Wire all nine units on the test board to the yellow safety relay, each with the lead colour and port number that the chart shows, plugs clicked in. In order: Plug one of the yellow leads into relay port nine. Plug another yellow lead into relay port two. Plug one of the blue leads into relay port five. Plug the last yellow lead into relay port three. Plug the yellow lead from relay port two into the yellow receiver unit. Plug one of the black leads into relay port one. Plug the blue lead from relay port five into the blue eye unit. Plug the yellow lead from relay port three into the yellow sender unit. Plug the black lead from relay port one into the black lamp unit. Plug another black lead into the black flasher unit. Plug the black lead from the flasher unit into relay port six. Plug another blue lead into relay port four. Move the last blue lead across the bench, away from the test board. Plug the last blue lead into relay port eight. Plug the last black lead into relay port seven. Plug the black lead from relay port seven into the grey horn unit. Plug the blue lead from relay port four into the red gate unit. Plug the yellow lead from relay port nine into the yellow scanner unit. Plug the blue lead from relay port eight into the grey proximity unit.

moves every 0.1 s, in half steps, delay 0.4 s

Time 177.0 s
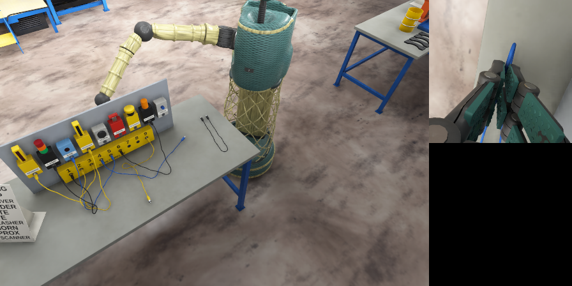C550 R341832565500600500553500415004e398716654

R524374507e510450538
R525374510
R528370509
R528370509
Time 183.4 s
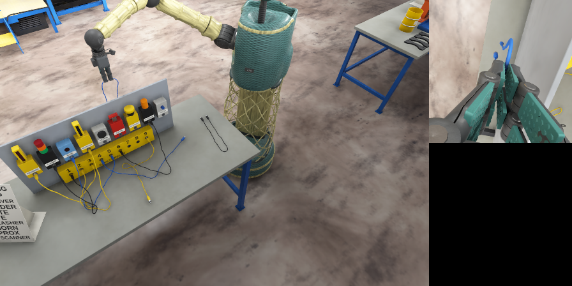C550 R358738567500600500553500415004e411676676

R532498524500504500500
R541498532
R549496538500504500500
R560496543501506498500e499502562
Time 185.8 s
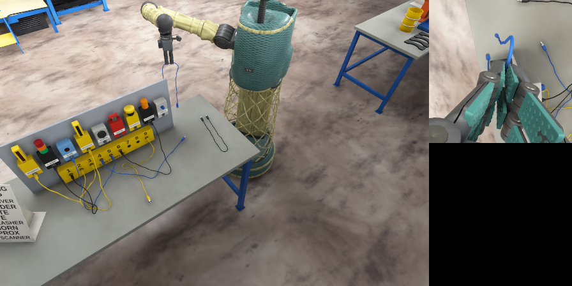C550 R440739608499600500518500402004e398714715

R559508438499510497500
R548510443
R541510450498504499500
R532508459
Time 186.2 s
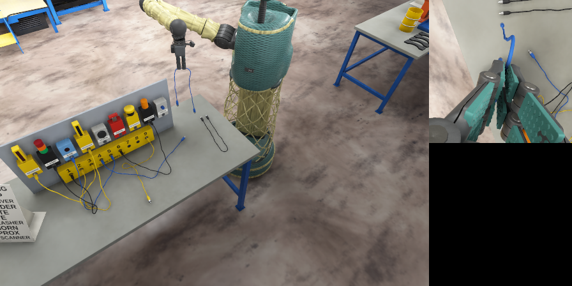C550 R456741599499600500508500400004e401697702

R526504465
R518502473
R512502482
hold
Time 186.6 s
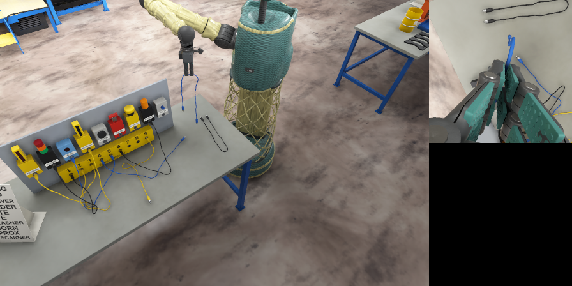C550 R469743586500600501502501400004e405685688

hold
hold
hold
hold
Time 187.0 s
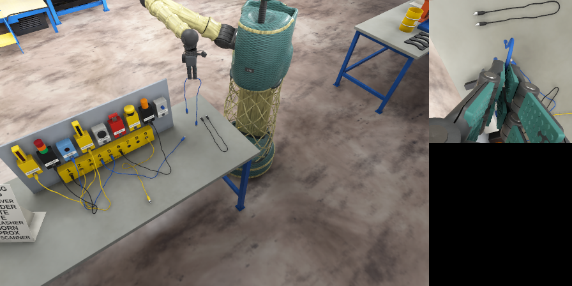C550 R473744580500600500502500400004e408681681

R501502498
hold
hold
hold
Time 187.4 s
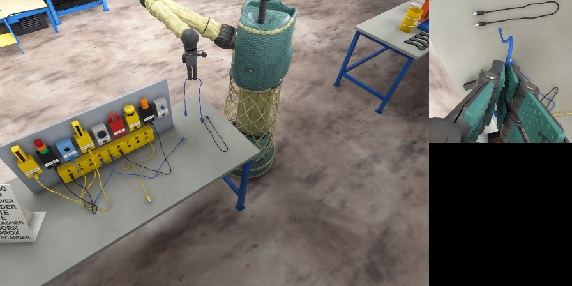C550 R473744580500600500502500400004e408681681

R503512499
R504530498e494514491
R506554492e492518480
R507572483e494516469
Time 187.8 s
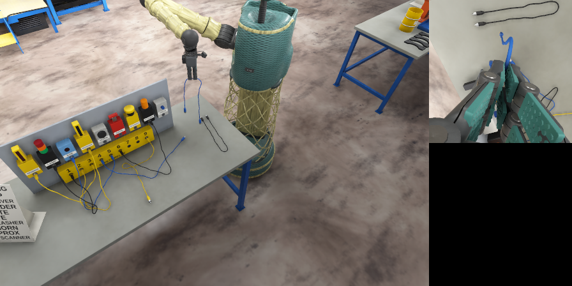C550 R473744580500600500502500400004e408681681

R515580464e501506448
R521580447e508502428
R526578436e514500415
R526578433e517502410
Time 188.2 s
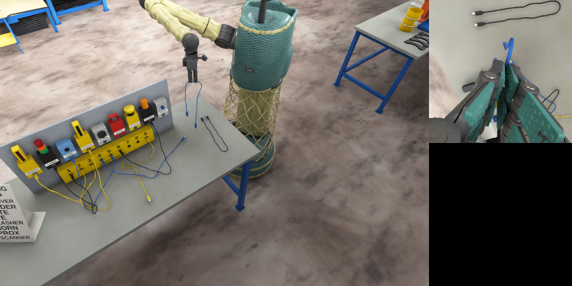C550 R474751579500600500502500400004e407683678

R526580433e518510409
R526580433
R526578433
R525574430
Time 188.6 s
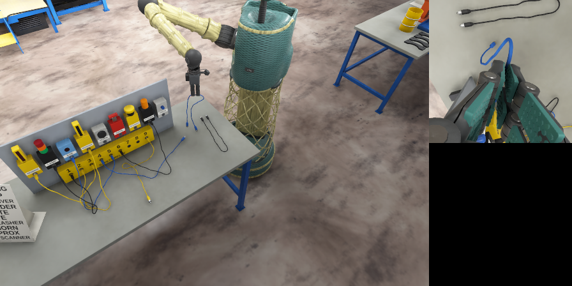C550 R477766571500600501502501400004e408683663

R525574430e525528413
R524576432e525534416
R526578433e529534418
R527578431e531538417
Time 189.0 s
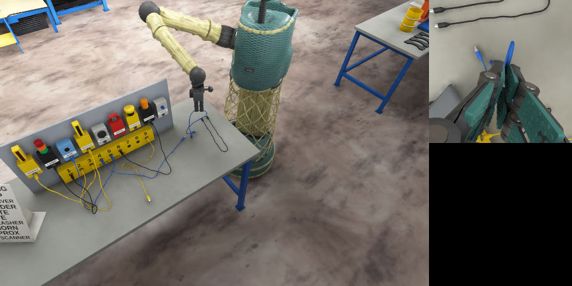C550 R482786555500600501502501400004e413685643

R527578431e532544420
R526578433e534544424
R526576433e537546426
R527574431e541548429
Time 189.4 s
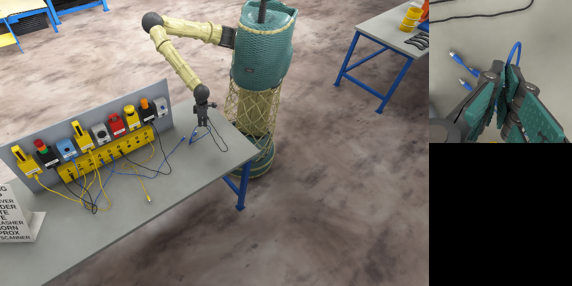C550 R487800542500600501502501400004e420692624

R527576431e541554431
R525578430e542558434
R524578436e540560440
R521578444e537560448
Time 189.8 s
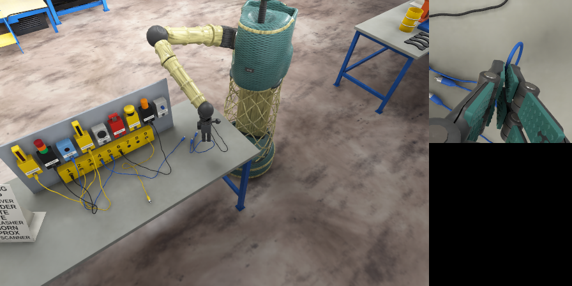C550 R492817528500600501502501400004e427702606

R516572462e527552463
R509560480
R501542491
R499528497
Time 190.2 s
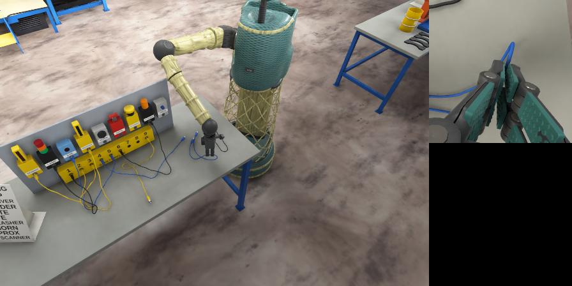C550 R499836512500600501502501400004e436714592

hold
R500504500
hold
hold
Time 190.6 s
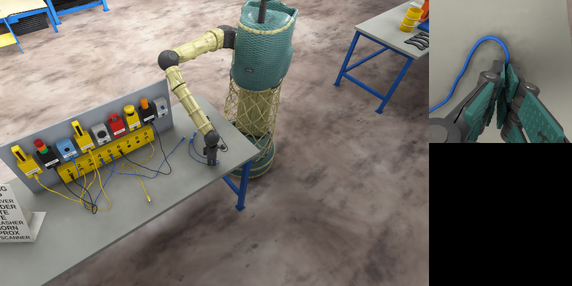C550 R501850506500600500502500400004e441724585

hold
hold
R500498500
hold
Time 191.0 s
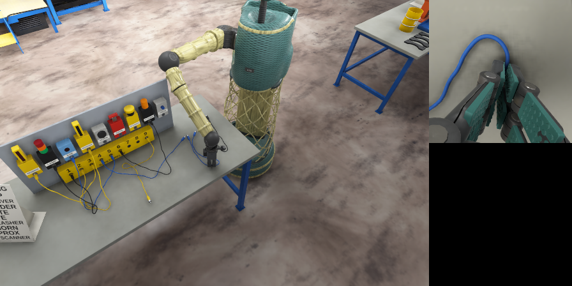C550 R501851506500600500502500400004e442725585

hold
hold
R500500500500500500526
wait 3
R500490500
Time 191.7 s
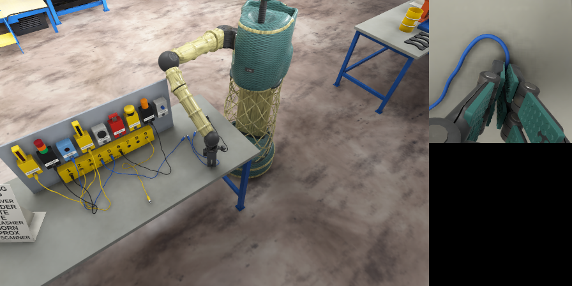C550 R500851506500600500502500400004e442724585

R500474500
R497450508500504500500e486472517
R493426517500512500500e478454529
R485422536500526500500e473440540
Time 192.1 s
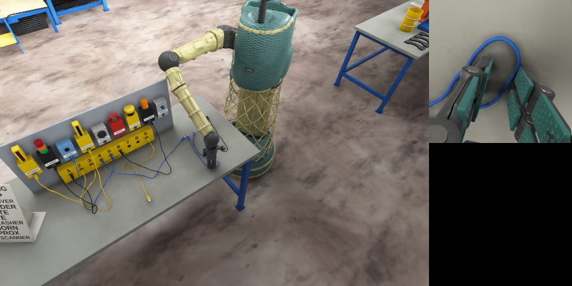C550 R500851506500600500502500400030e441725585

R476434556500542500500e466436550
R471450572500552500500e462442556
R467456577502556501500e463446559
R469460578503558499500
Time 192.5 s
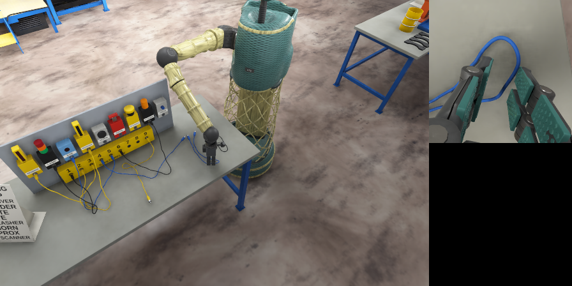C550 R500844507500600500500500400030e439718589

R472460578503558499500
R475458577503558499500e469450564
R476458575502558501500e471454565
R474460574502558501500
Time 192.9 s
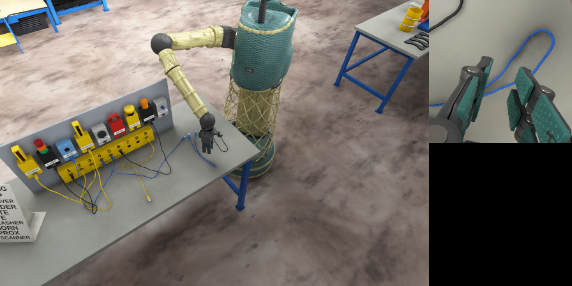C550 R494829522500600499463499407030e431705600

R475460573501556498500
R479460570503556499500e477462566
R479460568502556501500
R480464559502552501500
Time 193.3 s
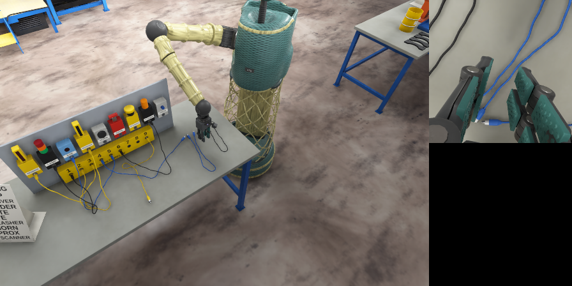C550 R488820538500600499428499431030e425694614

R485470550503544499500
R489476538503534499500e489482541
R492484526502524501500e493490529
R495492514502514501500
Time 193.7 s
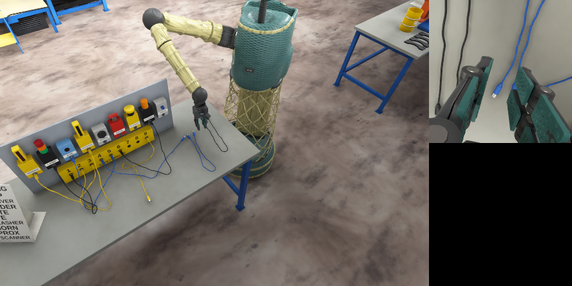C550 R483812553500600499406500466030e420685629

hold
hold
hold
hold
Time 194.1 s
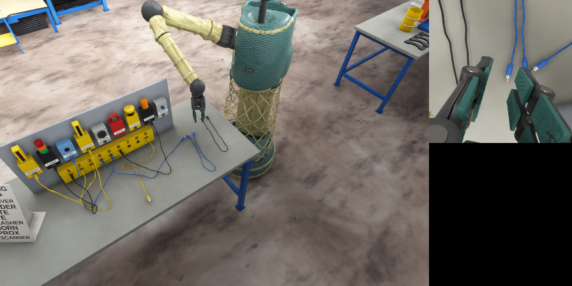C550 R480807562500600499400500492030e418681639

B498500503
B494500512
R502498501 B489500526
R504498501 B484499540
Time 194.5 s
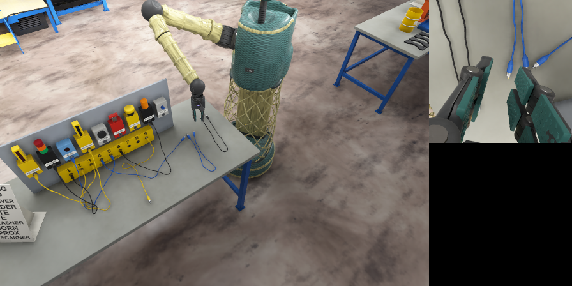C550 R480806562500600500400500494030e418680639

R506498499 B479499552
B475499561
B471498569
R502500501 B468498575
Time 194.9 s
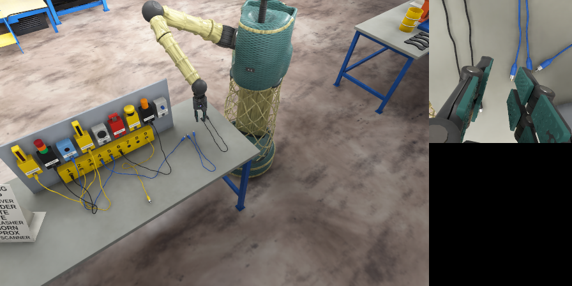C550 R485806561500600500400500491030e420680636

B468498576
R503498499 B468498576
B468498573
B471498568
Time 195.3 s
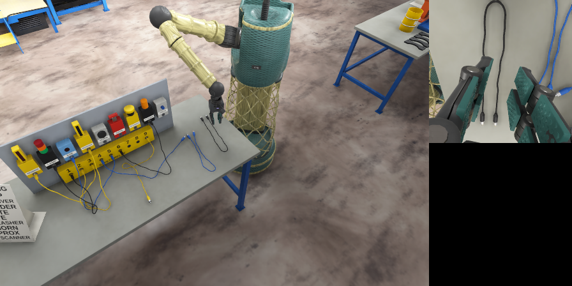C550 R511806556500600500404500473030e434680618

R499500502 B475498560
B478499550
R498502499 B483499537
R496498502 B489499524
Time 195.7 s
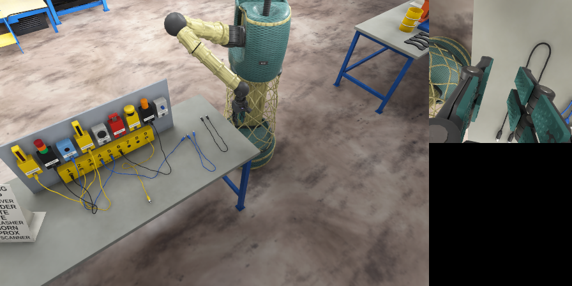C550 R545806557499600500412500453030e456680601

B495500511
R497502498 B502500504
R498502499 B510500505
B518500510
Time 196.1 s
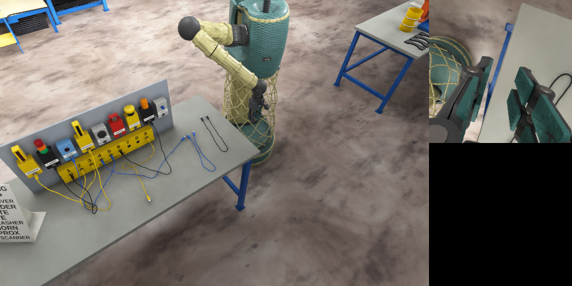C550 R567806563499600500420499440030e473680592

B525500516
B532500521
B539500526
B545501531
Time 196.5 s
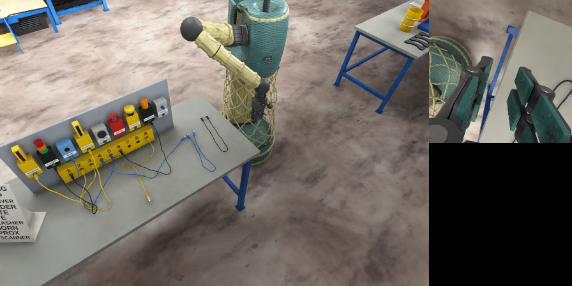C550 R570806562500600500422500438030e476680588

B551501535
R506500499 B556502537
B560502541
B564502542
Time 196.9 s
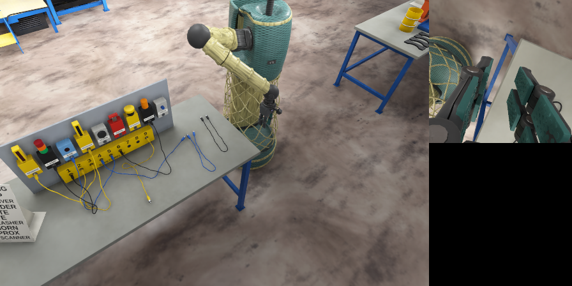C550 R583806549500600500426500433030e487680570

B567502544
B569503546
B569503547
B569503546
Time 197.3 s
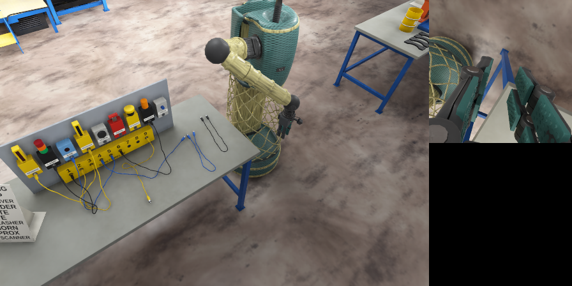C550 R608806527500600500434500425030e510680537

B569503545
B568503544
B565503543
B562502541
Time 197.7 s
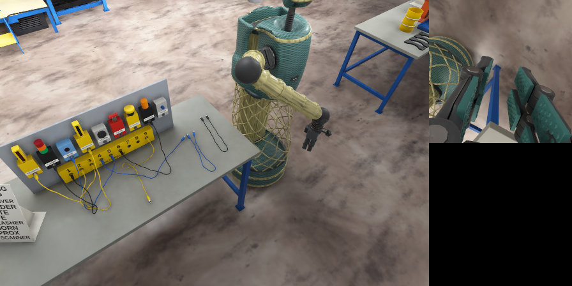C550 R642806504500600500444500417030e544680501

B558502537
B553502535
B547502532
B541501527
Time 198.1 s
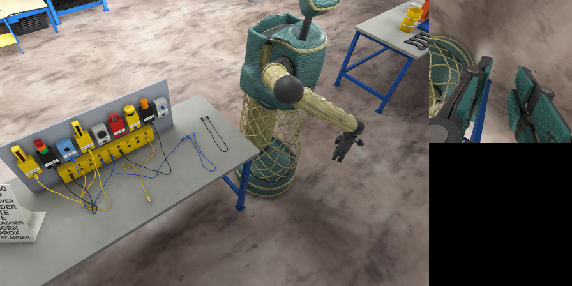C550 R679806486500600500456500410030e582680470

B535501522
R496498502 B528501518
B521501513
R497498501 B513501508
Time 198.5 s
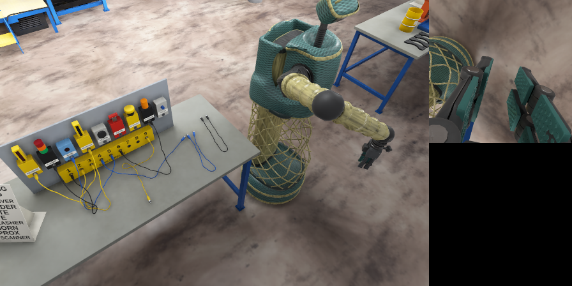C550 R709806475499600500466500406030e614680449

hold
B502500498
B504500493
B508500487
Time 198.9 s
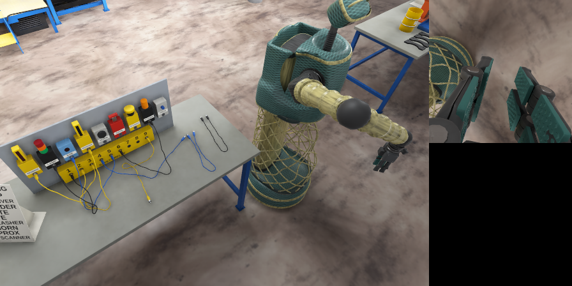C550 R726807471499600500471500404030e633680439

B512500481
B515500476
B518500470
B522500464
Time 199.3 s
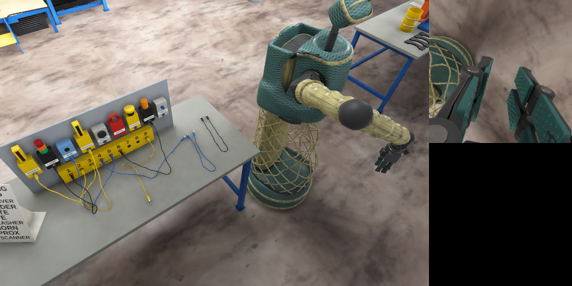C550 R726806469500600500471500404030e633680437

R500500500 B525499459
B528499454
R497500501 B532499451
B535499447
